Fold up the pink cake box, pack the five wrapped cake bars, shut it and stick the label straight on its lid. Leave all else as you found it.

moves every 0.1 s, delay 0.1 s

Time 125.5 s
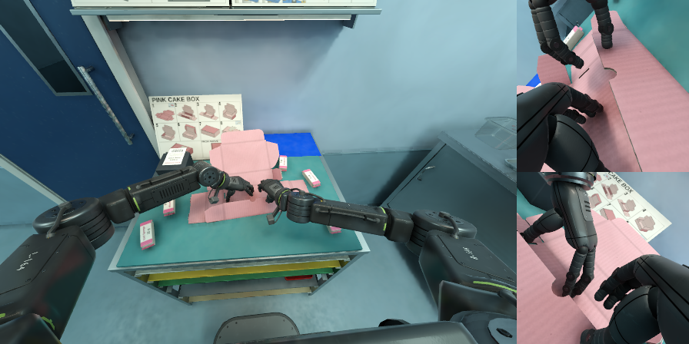C545 R510630351480592534454461580041t510507605i518561605m503561605r490561602l477563592e601591295 L485641357500600509406502467081t514511603i518412605m505409605r490410602l477412586e414582295 E495546

R505459467487500492500t500490497 Lt502497501m504504502
R503468473487500493500t501509501 Lm504505502
R502481482t502520503 Lt502495501
R502492491496499497500t503521502
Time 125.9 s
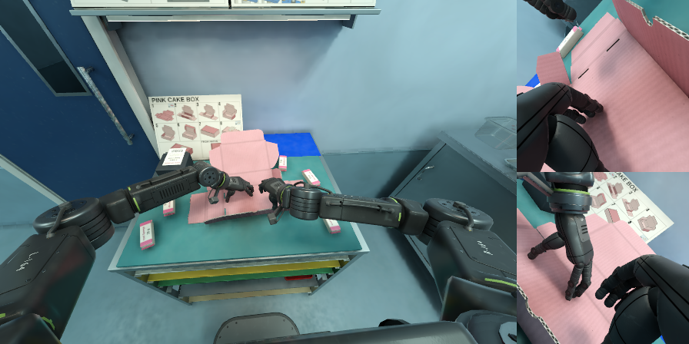C546 R511619341487597523452474584050t511501604i518564605m503563605r490564602l477565592e603583298 L485642357499600508406502467081t513511603i518412605m504409605r490410602l477412586e413582295 E495546

Lt502494501
R501499499t501507500 Li500498499
Lt502496501m504506503
Lm503507502
Lm503507503
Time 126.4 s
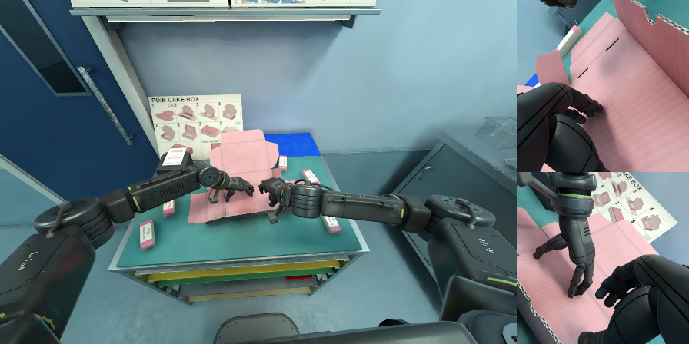C546 R511619340488597521451476584036t513515605i518564605m503563605r490564602l477565592e603582298 L485642357499600508406502467081t513511603i517412605m504409605r490410602l477412586e413582295 E495546

R501501500 Li501497499m503507503
R502501501 Li501496499m503507503
Lt502496501m503508503
Li500499500
hold
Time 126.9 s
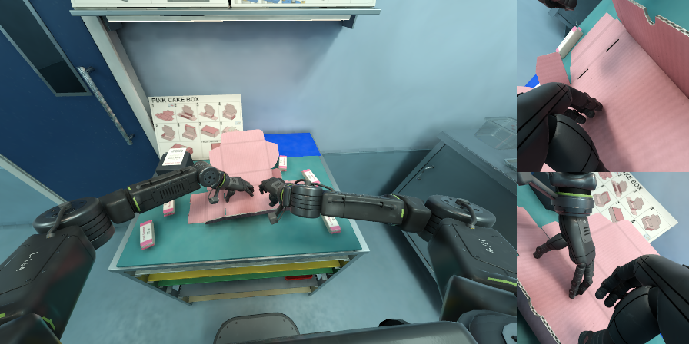C545 R512619340488597521451476584036t513515605i518564605m503563605r490564602l477565592e603582298 L485642357499600508406502467081t513510603i518409604m504409605r490410602l477412586e413582295 E495546

Lt501496501i500502501
hold
Lm503509503
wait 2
R500500500 Lm503509503
hold
Lm503510503
hold
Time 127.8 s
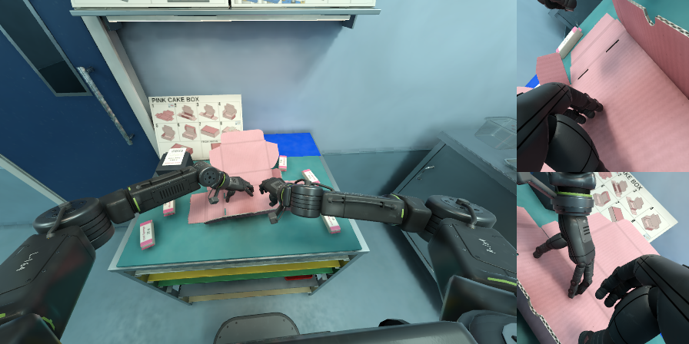C545 R511619340488597521451476584036t513515605i518564605m503563605r490564602l477565592e603582298 L485642357499600508406502467081t513511603i518411604m503410605r490410602l477412586e413582295 E495546

Lm503510502
hold
hold
hold
Lm504510503
Lm504511503
hold
hold
hold
hold
hold
hold
Lt501496500m503512503
hold
hold
hold
Lm504512503
hold
hold
Lm504513503
hold
hold
hold
Lt501497501
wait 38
R519498509494498501500t500505500i500496500m500495500r500495500l500496500
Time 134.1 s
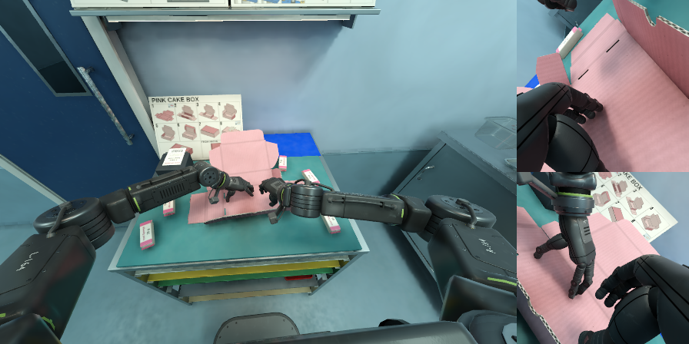C545 R511619340488597521451476584036t513515605i518564605m503563605r490564602l477565592e603582298 L485642357499600509406502467081t513510602i518411604m503410605r490410602l477412586e413582295 E495546

R538496517488495503500
R554495521482495505500i500496500l500496500
R560496519481497508500t501509498i500496500 Lt501497500
R559502509480504510500t500501499i500499500
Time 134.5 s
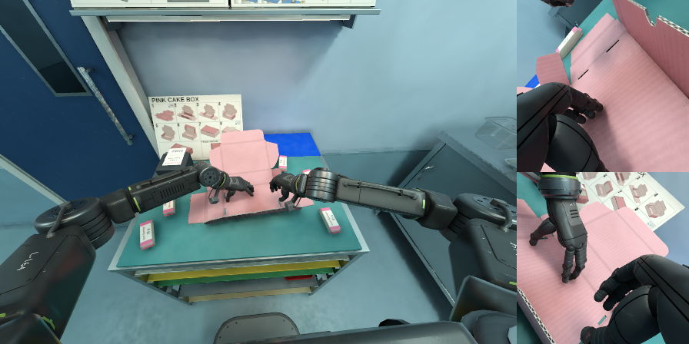C546 R525618345484599505447487584025t513521604i518559605m503559605r490559602l477561592e613574292 L485642357499600509406502467081t513510602i518411604m503410605r490410602l477412586e413582295 E495546

R555510498481510511500t500499500
R542515490484513509500 Lm503512503
R529518486489513507500
R516527489493509504500e507502487
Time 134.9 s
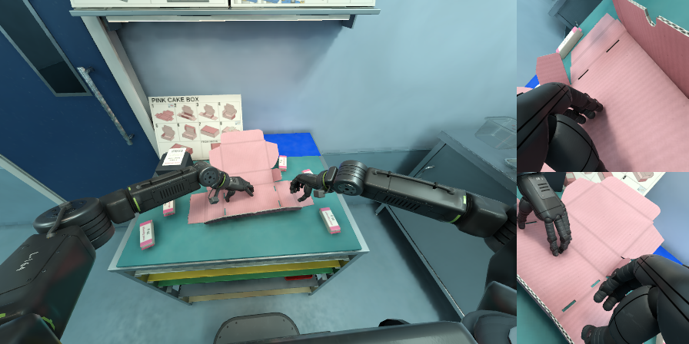C545 R539622343473596490458498591026t513520604i518559605m503558605r490559602l477561592e621569282 L485642357499600509406502467081t513509602i518411604m503410605r490410602l477412586e413582296 E495546

R507536494e500508496
R501540501e494513504
R498535509e491514509
R495520525e486510518
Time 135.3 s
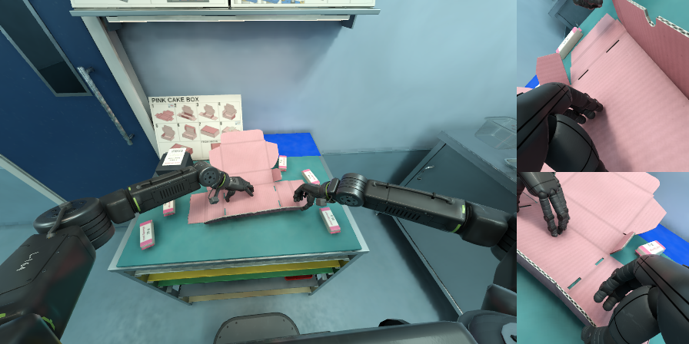C545 R541633342471595488462500593026t513520604i518559605m503558605r490559602l477561592e620572282 L485642357499600509406502467081t513509602i518411604m503410605r490410602l477412586e413582296 E495546

R491505539
R484495544
R476493540
R469494530
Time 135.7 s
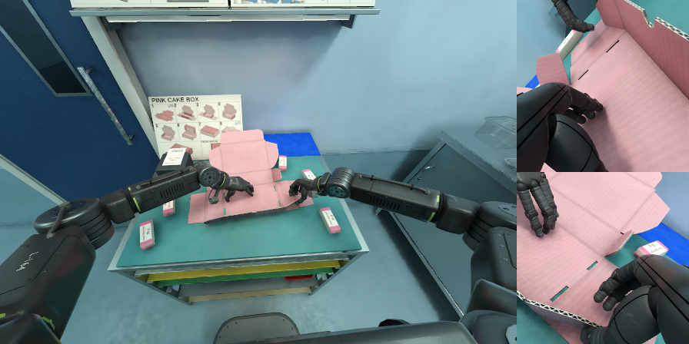C545 R538634353471595488462500592028t513519605i518559605m503558605r490559602l477561592e616574288 L485642357499600509406502467081t513509602i518411604m503411605r490410602l477412586e413582296 E495546

R464495520t500502500
R461494508
R459493496t500503499
R458496485 Lm504511502
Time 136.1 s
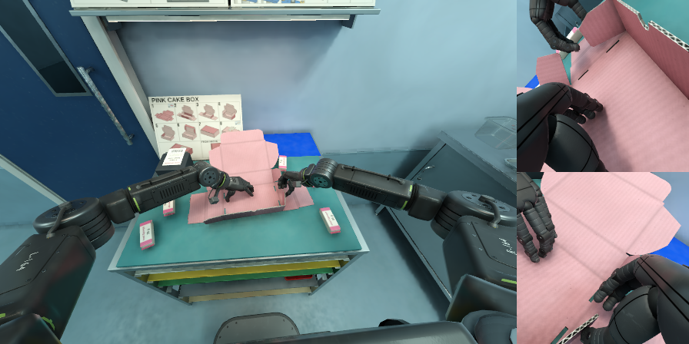C546 R525632358471595488462500592027t512519605i518559605m503558605r490559602l477561592e606578298 L485642357499600509406502467081t513509602i518411604m503411605r490410602l477412586e413582295 E495546

R459500478
R469502480t501502500
R483501489
R503497501
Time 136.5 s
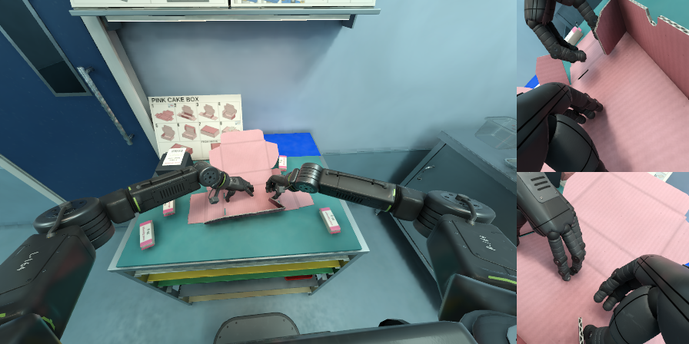C546 R515632353471595488462500593024t512522604i518559605m503558605r490559602l477561592e602581300 L485642357499600508406502467081t513509602i518411604m503410605r490410602l477412586e413582295 E495546

R518493511t501499501
R528490518t501499501e512484497
R533486519501499499500t501495501i500503500m500503500r500503500l500503500
R536476508505489497500t501491500i500507500m500507500r500507500l500507500
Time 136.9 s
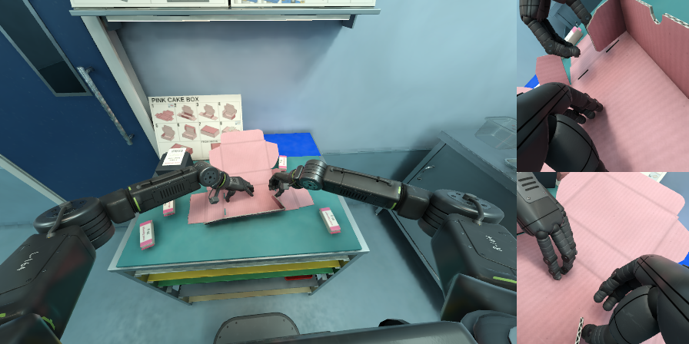C546 R520630356471595488462500592025t513521605i518559605m503559605r490559602l477561592e604579299 L485642357499600508406502467081t513509602i518411604m503410605r490410602l477412586e413582295 E495546

R539466495509478495500t500492500 Lm504511503
R540465489512468494500
R539471492512463494500
R537482500512460496500
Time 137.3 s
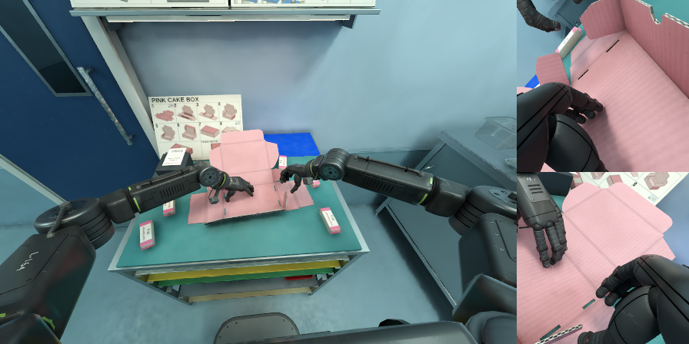C545 R533621355479597491442494581040t513513605i518566605m503565605r490566602l477568592e612571294 L485642357499600508406502467081t513509602i518411604m503410605r490410602l477412586e413582295 E495546

R534492507511459497500
R533499512510458498500
R531502513510459499500
R526502512509464500500
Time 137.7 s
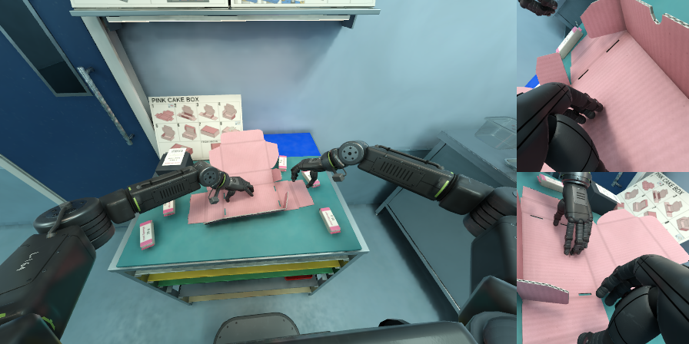C546 R545618358486599495410490542040t513513605i518566605m503565605r490566602l477568592e614569292 L485642357499600509406502467081t513509602i518411604m504410605r490410602l477412586e413582295 E495546

R520502509507472500500
R513501506505482500500
hold
hold
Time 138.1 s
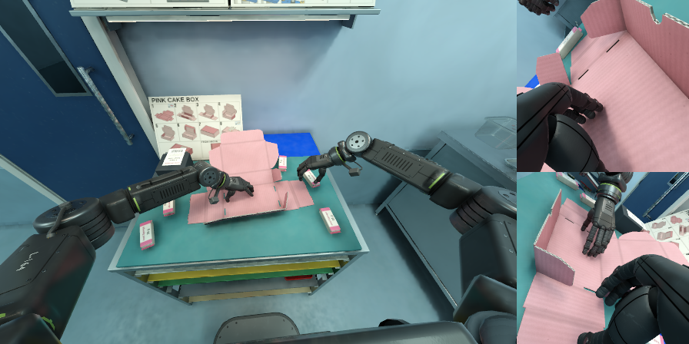C546 R550619360487599498403487519040t513513605i518566605m503565605r490566602l477568592e612571294 L485642357499600509406502467081t513509602i518411604m504410605r490410602l477412586e413582295 E495546

hold
hold
hold
Lm503510503
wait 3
Rt500499500i500502501m500498499
Rt500492501i498509502m500487493r500491497l500497500
Rt500484500i496517500m501476479r501477486l503482495
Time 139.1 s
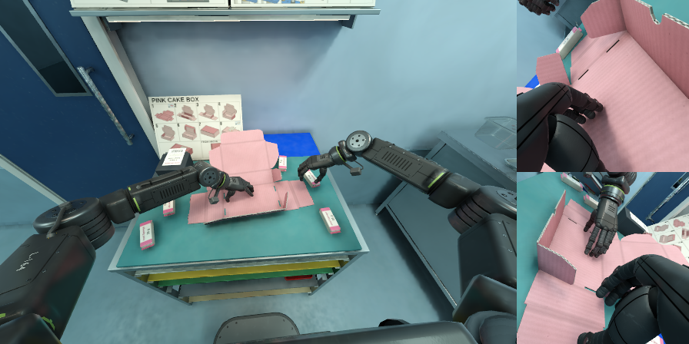C546 R551619361487599499402487517040t513513605i518566605m503565605r490566602l477568592e612571294 L485642357499600509406502467081t513509602i518411604m503410605r490410602l477412586e413582295 E495546

Rt500480499i495519498m502475466r502469465l506466479
Rt500484498i497514497m502485470r502479460l505470464 Lt502498501m503510502
Rm501495482r501491473l502485465
Rm500498493r500499490
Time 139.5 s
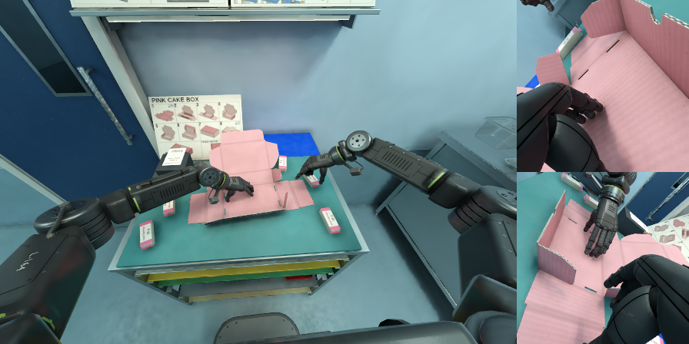C546 R551619361487599499402487517058t513492604i513588604m505537569r492533563l483532564e612571294 L485642357499600509406502467081t513509602i518411604m503411605r490410602l477412586e413582295 E495546

Rm500500495r500500498l500501493
Rr500500498l500501498
hold
Rr500500498
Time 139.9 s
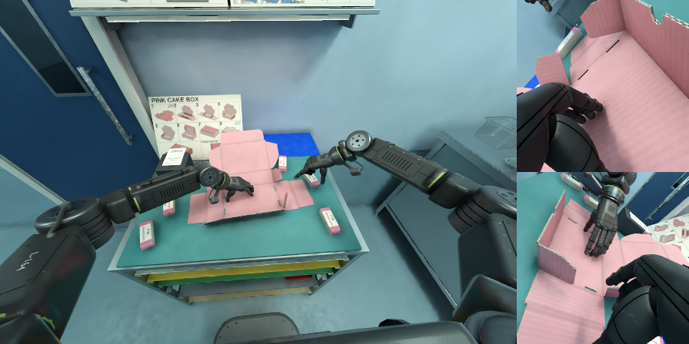C546 R551619361487599499402487517061t513489603i513589604m505537563r492533557l482533550e612571294 L485642357499600508406502467081t513509603i518411604m503411605r490410602l477412586e413582295 E495546

Lm504509503
hold
Rr500501499
Lm504509503
hold
hold
hold
Lm503508502
hold
Lt502498500
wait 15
Lm503508503
hold
Lt503498500
hold
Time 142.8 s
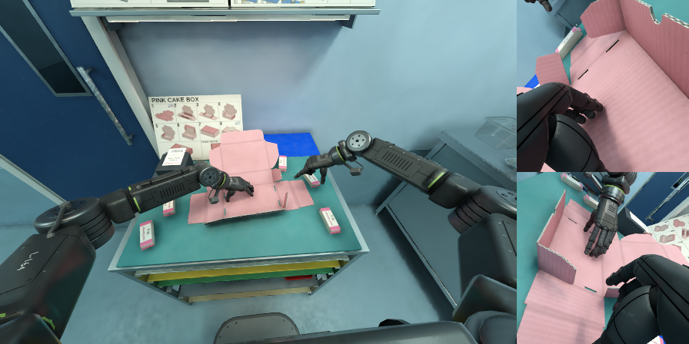C546 R551619361487599499402487517061t513489603i513589604m505537563r492534556l482533550e612571294 L485642357499600509406502467081t513509602i518411604m503410605r490410602l477412586e413582295 E495546

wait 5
R502515503500497499500t500508501i500496501
R504530506501493498500t500511498i499491501
R506542508502491497500t500514492i500489496
R506545509502490497500t500513487i500487489
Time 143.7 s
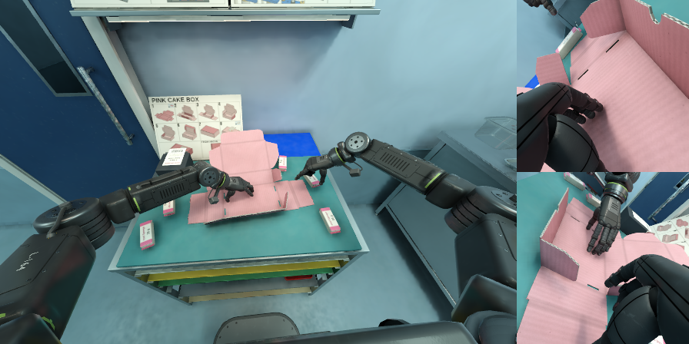C545 R552624362488599499402488513048t513499603i513582605m505537563r492534556l482533550e609574296 L485642357499600509406502467081t513509602i518411604m503410605r490410602l477412586e413582295 E495546

R506547509502489497500t500510489i500489487e477518514
R505546508502490498500t499504494i500491491e476517514 Lm503509502
R503539506502493497500t500503497i500497496
R500529503501496496500t500501500i500501500
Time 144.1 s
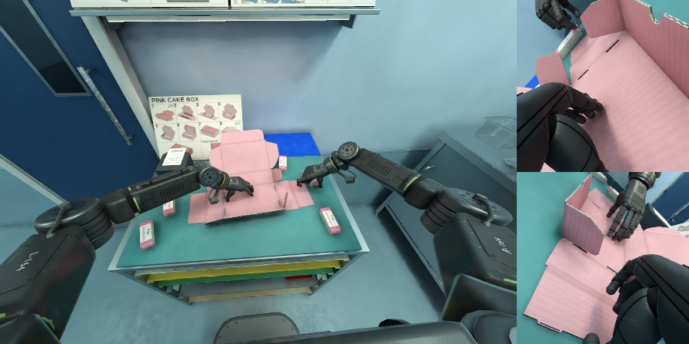C546 R554639364490600499400490502029t513510591i513567592m505537563r492534556l482533550e602579300 L485642356499600509406502467081t513509602i518411604m503410605r490410602l477412586e413582295 E495546

R498518501t500506499i500496499m500500499r500500499l500500499
R497510500t500502500i500498500m500500499l501500500
R494505499t500504499i500496499l501500499
R492502498t500499500i500501500m500500501l501500500 Lm503509503
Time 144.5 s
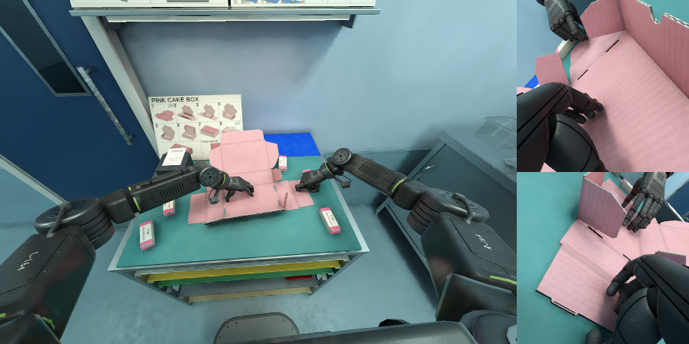C546 R553645365493600500400493499024t513514590i513565591m505537562r492534555l482533550e600581301 L485642356499600508406502467081t513509602i518411604m503410605r490410602l477412586e413582295 E495546

R490501498i500501500m500500501
R490500498
R492500499
Ri500501501
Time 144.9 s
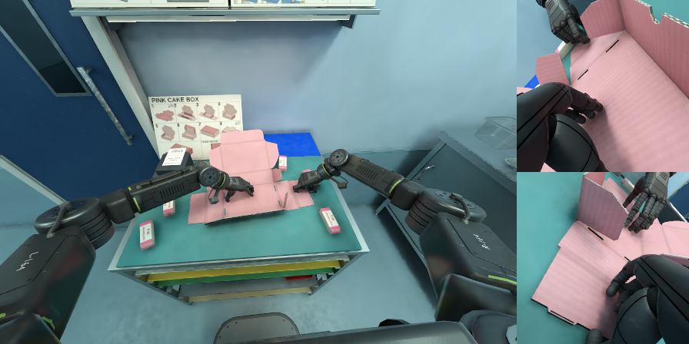C546 R551645364494600500400494499025t513513590i513565591m505537563r492534555l483533550e600581301 L485642357499600509406502467081t513509602i518411604m503410605r490410602l477412586e413582295 E495546

hold
Rt501501500
hold
Rt501502500
hold
hold
Rt501503499
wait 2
Rt501503499i499500500
hold
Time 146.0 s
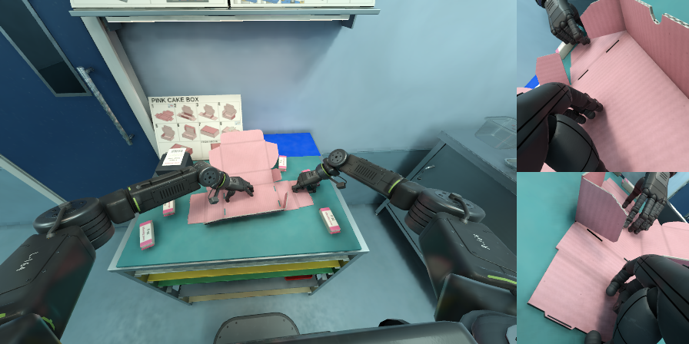C546 R550645364494600500400494499027t513512591i513566592m505537563r492534555l483533550e599581301 L485642357499600509406502467081t514509602i518411604m503411605r490410602l477412586e413582295 E495546

Rt501504499 Lm503508503
Ri500499500
R496501499t502504499
R495501499
R494500499
Rt502504498
R495498499500500501500 Lm503507502
R495496499500500503500t502505498
R496493499500500506500t502505498 Lm503506502
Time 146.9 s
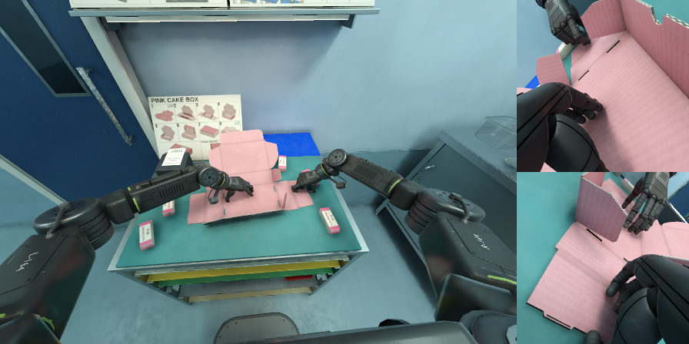C546 R549645364494600500400494499026t514512591i513565592m505537563r492534555l483533550e599581301 L485642356499600509406502467081t514509602i518411604m503412605r490410602l477412586e412582295 E495546

R496491499500500510500 Lt501498501m503505502
R496487499500500514500t502505497
R496484499500500518500
R495484499500500518500 Lm503503503
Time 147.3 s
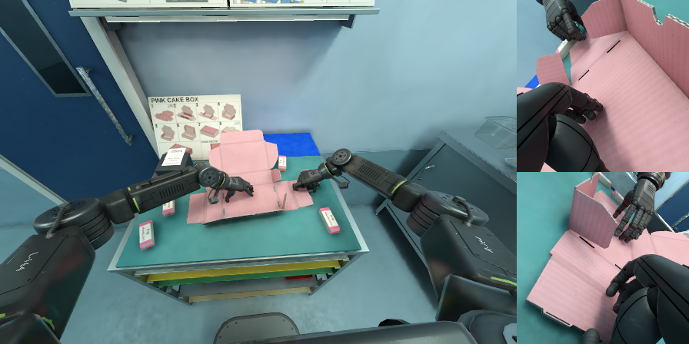C546 R549641364483599500401483499026t515513591i513565592m505537563r492534555l483533550e600582300 L485642356499600509406502467081t514509602i518411604m504413605r490410602l477412586e412582295 E495546

R493485499500500516500
R491486498500500511500
R487485498500500507500 Lm503502502
R483485497 Lt500498500
